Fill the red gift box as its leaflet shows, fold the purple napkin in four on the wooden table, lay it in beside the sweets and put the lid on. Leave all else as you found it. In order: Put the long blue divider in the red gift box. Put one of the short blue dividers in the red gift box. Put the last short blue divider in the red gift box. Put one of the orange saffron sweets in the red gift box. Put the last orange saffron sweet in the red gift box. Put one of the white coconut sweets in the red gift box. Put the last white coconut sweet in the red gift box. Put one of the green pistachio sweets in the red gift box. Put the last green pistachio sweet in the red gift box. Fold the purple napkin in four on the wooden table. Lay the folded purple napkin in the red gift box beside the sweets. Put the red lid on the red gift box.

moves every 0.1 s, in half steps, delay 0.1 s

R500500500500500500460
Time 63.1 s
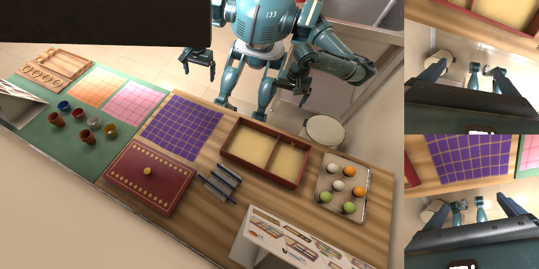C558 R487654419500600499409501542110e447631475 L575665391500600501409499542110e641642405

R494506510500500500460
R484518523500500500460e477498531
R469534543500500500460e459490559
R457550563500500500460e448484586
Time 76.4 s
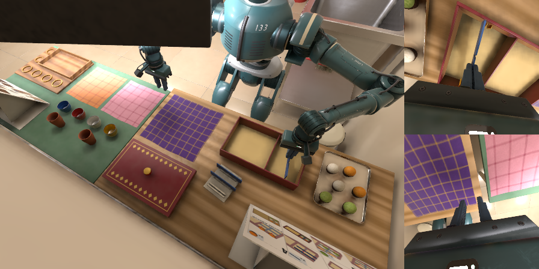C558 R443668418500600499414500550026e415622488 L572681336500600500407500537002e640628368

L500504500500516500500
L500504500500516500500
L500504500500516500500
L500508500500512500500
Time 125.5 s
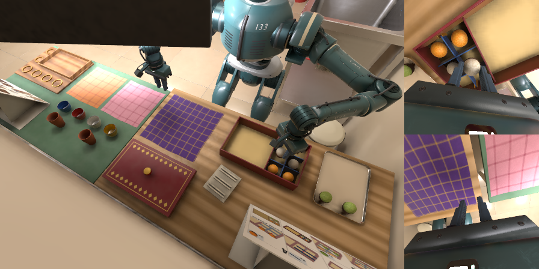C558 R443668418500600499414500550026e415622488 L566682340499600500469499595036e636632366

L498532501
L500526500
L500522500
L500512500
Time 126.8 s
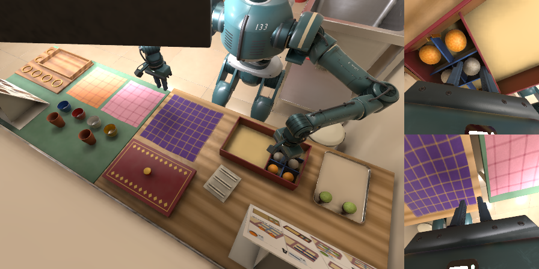C558 R443668418500600499414500550026e415622488 L566689340499600500469499595040e636633366

L501450502
L505438496500500500510
L526440474
L551452447
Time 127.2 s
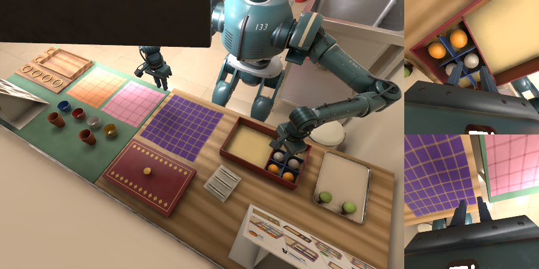C558 R443668418500600499414500550026e415622488 L567678339499600500470500595045e637630366

L573478424
L585502408499498498500
L590516402
L589516400e502494501
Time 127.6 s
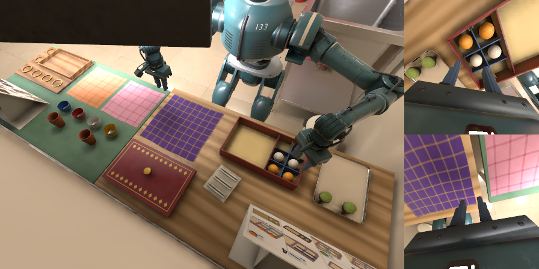C558 R443668418500600499414500550026e415622488 L583674322499600500469499595050e641628369

L585514406499498498500
L577512416
L557512439
L538508459
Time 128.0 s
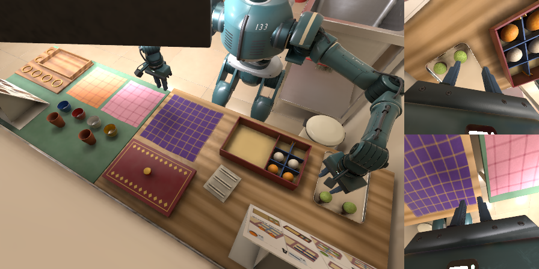C558 R443668418500600499414500550026e415622488 L600677303500600501468499595050e638628367

L517504478
hold
hold
hold
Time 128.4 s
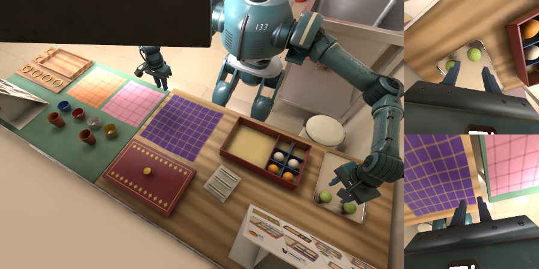C558 R443668418500600499414500550026e415622488 L603678300500600500468500595050e637629366

hold
L492518500
L483536499
L483544499
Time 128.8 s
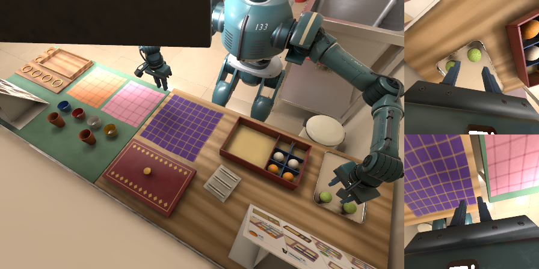C558 R443668418500600499414500550026e415622488 L602680300500600500468500595050e637630366

L489542499
L494538500
L498532501
L500520500
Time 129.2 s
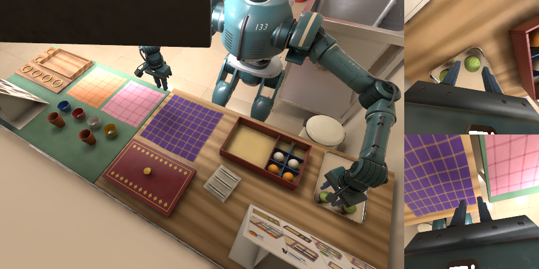C558 R443668418500600499414500550026e415622488 L600689299500600500468500595050e636632365

L500506500
hold
L500498500500500500483
hold
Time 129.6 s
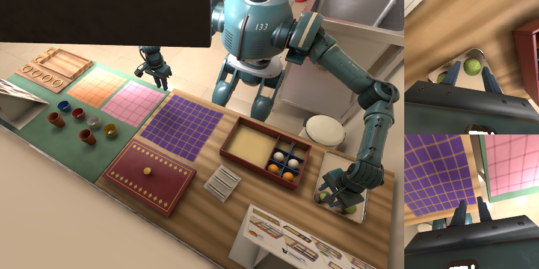C558 R443668418500600499414500550026e415622488 L600690299500600500468500595050e636633365

L500500500
hold
hold
L500500500500500500496
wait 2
L500486500
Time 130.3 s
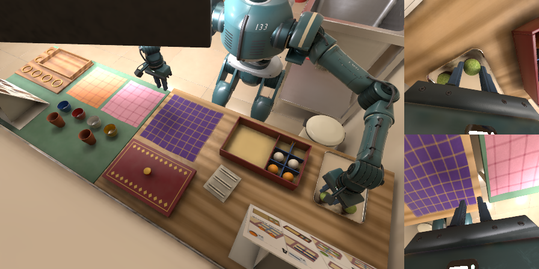C558 R443668418500600499414500550026e415622488 L600690299500600500468500595037e636633365

L500470500
L500454500
L499444504
L494434521
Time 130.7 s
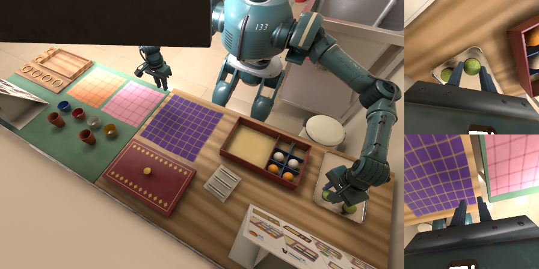C558 R443668418500600499414500550026e415622488 L600681300500600500468500595037e636630365

L487432546
L477458578
L471492605501502502500
L467510619
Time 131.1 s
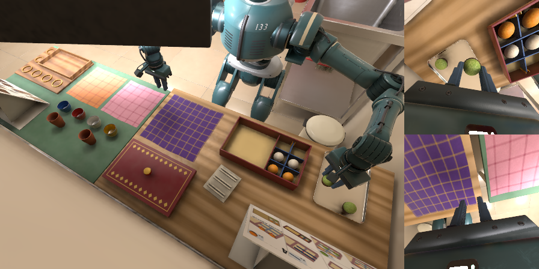C558 R443668418500600499414500550026e415622488 L595672315500600499468501595037e644627372

L465512621
L467510612
L471508598502502501500
L479508575
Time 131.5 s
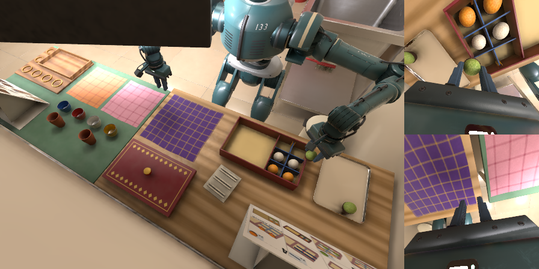C558 R443668418500600499414500550026e415622488 L589674338500600499469501595037e652624379

L485506548
L492504523
hold
hold
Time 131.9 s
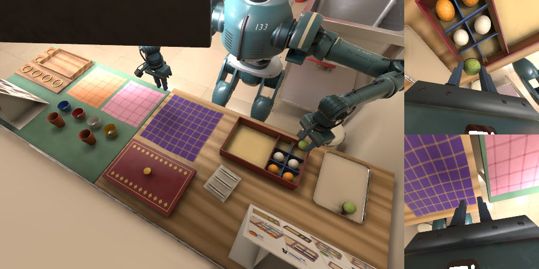C558 R443668418500600499414500550026e415622488 L587675345499600500469500595037e653624381

hold
hold
L498516501
L498532501
L498540501
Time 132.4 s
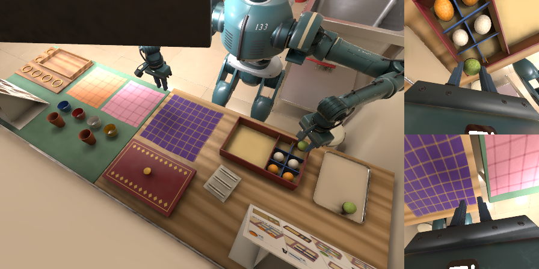C558 R443668418500600499414500550026e415622488 L586678345499600500469500595037e653624381

L498540501
L500538500
L500536500
L499528498
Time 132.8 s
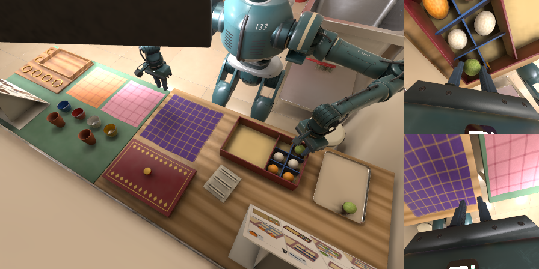C558 R443668418500600499414500550026e415622488 L586687345499600500469500595037e652625380

L500522500
L500512500
hold
L500504500502500499500
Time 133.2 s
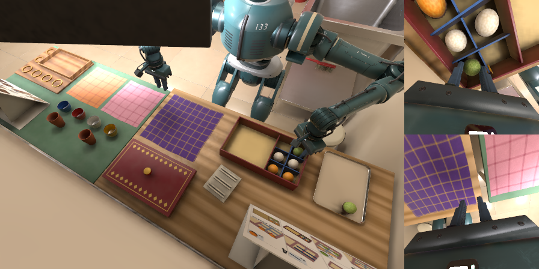C558 R443668418500600499414500550026e415621488 L586689345499600500469500595037e652626380

hold
hold
L500500500
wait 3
L500500500500500500514
L500500500500500500504
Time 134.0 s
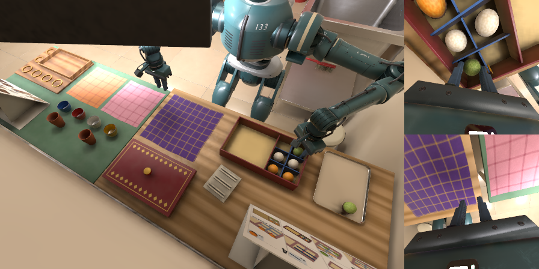C558 R443668418500600499414500550026e415622488 L586689345499600501469499595037e652626380

hold
L500490500
L500478500
L500460500
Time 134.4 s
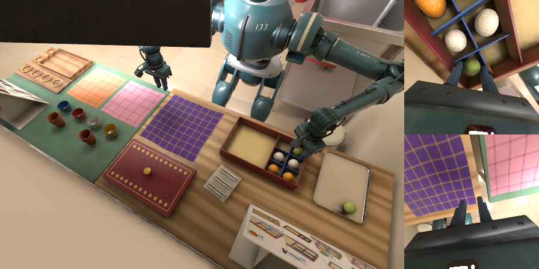C558 R443668418500600499414500550026e415622488 L586688345499600501469499595041e652625380

L502446499500500500509
L511440482
L525440459
L544464431502498499500
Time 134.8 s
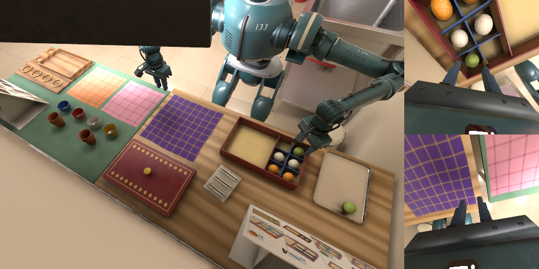C558 R443668418500600499414500550026e415622488 L588676342499600500469499595050e653624380

L560492407
L567510396
L569514394
L568514392498500499500
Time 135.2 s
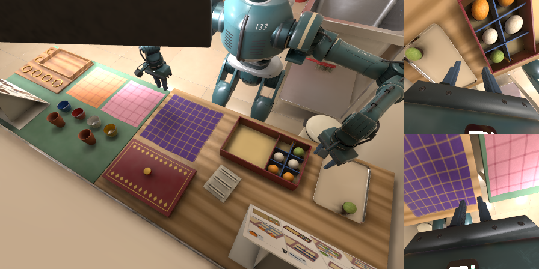C558 R443668418500600499414500550026e415622488 L601674323499600501469498595050e650626377

L568512392
L564512400
L558512408
L544510431
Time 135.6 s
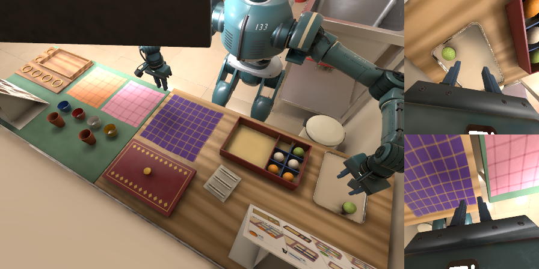C558 R443668418500600499414500550026e415622488 L615677301499600501469499595050e641630369

L528506454497498497500
L515502475
hold
hold
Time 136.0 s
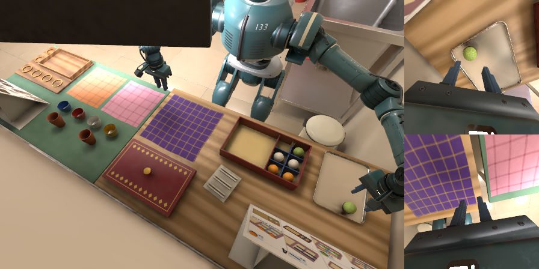C558 R443668418500600499414500550026e415622488 L620678292500600500468500595050e636630365

hold
L500500500500500500500
hold
hold
L492518494e491500492
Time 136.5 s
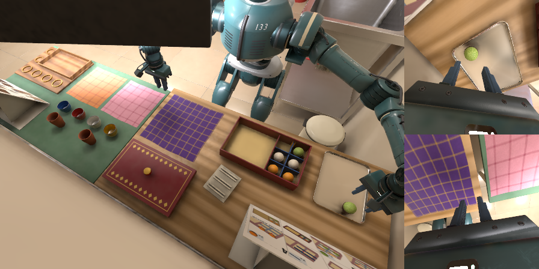C558 R443668418500600499414500550026e415622488 L620678292500600500468500595050e636630365

L486536488e484504490
L486544488
L489542493
L495538497
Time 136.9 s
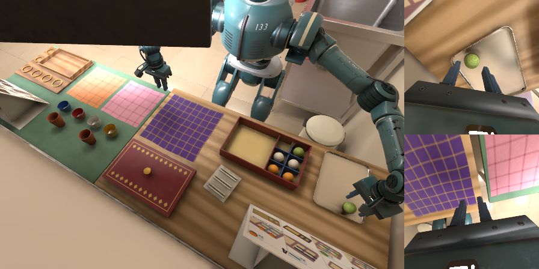C558 R443668418500600499414500550026e415621488 L618686290500600500468500595050e633632364

L498532499
L500520500
hold
hold
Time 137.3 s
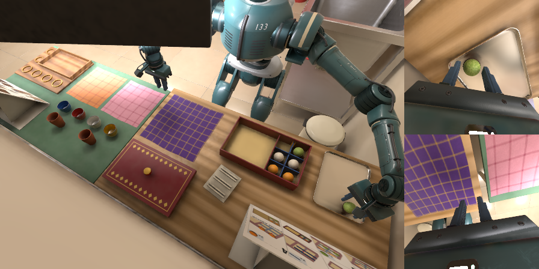C558 R443668418500600499414500550026e415621488 L617691290500600500468500595050e632634363

L500500500500500500484
hold
hold
hold
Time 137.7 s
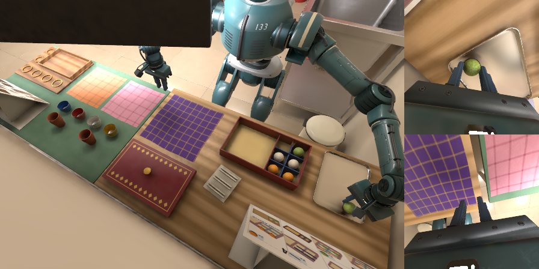C558 R443668418500600499414500550026e415621488 L617691290500600500468500595036e632634363

hold
L500500500500500500497
L500500500500500500497
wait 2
L500486500
L500468500
L500450500
L499440502
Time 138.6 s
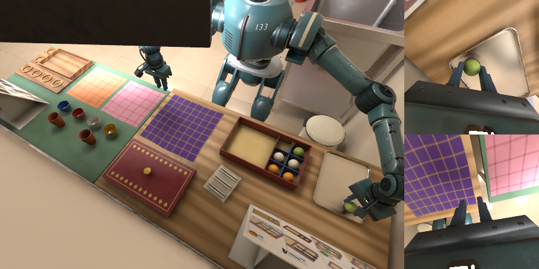C558 R443668418500600499414500550026e415621488 L618686290500600500468500595036e633632363

L487432519
L473434542
L452460571
L436490592
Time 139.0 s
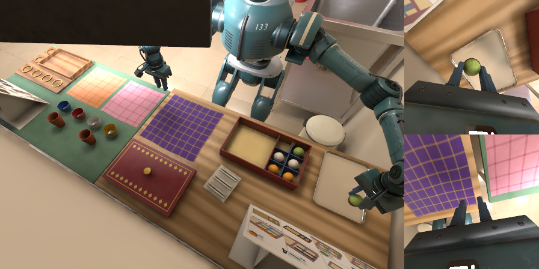C558 R443668418500600499414500550026e415621488 L613673296500600499468501595036e639628367

L426506603
L426506608
L426506608502502501500
L426508608
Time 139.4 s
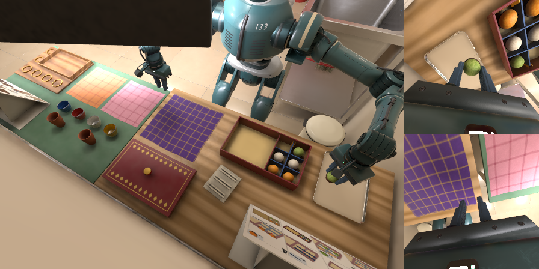C558 R443668418500600499414500550026e415621488 L598673318501600499468501595036e647627374

L424508608
L423508606e502496499
L429506598
L438506587
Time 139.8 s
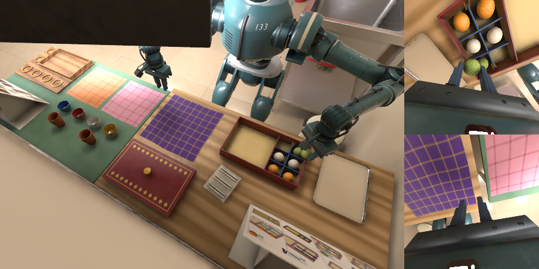C558 R443668418500600499414500550026e415621488 L582674340500600500469500595036e647627375

L454506568
L469504545501500502500
L483502522
hold
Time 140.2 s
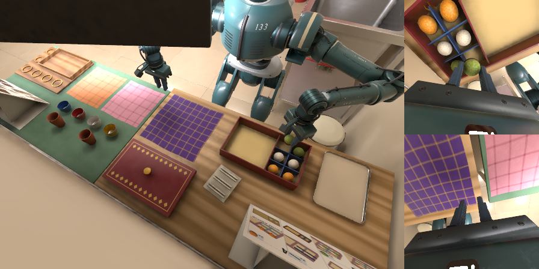C558 R443668418500600499414500550026e415621488 L573675353500600500469500595036e645628373

L500500500502500501500
L500500500
hold
hold
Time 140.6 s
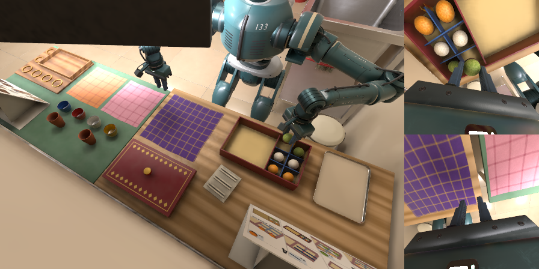C558 R443668418500600499414500550026e415621488 L573675353499600501469499595036e645628373

L502514499
L501530498
L501540498
L500542500501502502500
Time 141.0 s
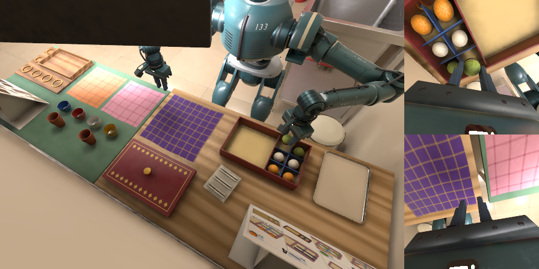C558 R443668418500600499414500550026e415621488 L573679353499600501469499595036e645629373

L500538500
L500534500500500500500
L498526501
L498520501
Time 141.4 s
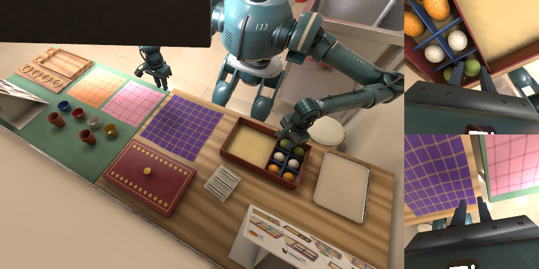C558 R443668418500600499414500550026e415621488 L573687353499600501469498595036e646631373

L500512500
hold
hold
hold
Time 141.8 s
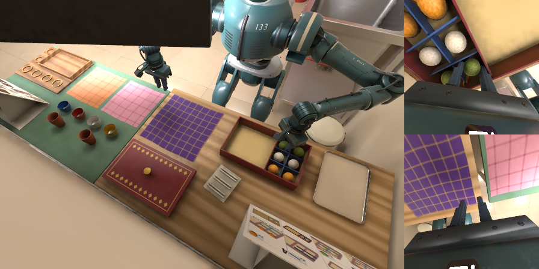C558 R443668418500600499414500550026e415621488 L573689353499600501469498595036e646631373

R501502483 L500498500500500500504
R503506461 L500496500
R505512432 L499484498
R506514408 L500468500
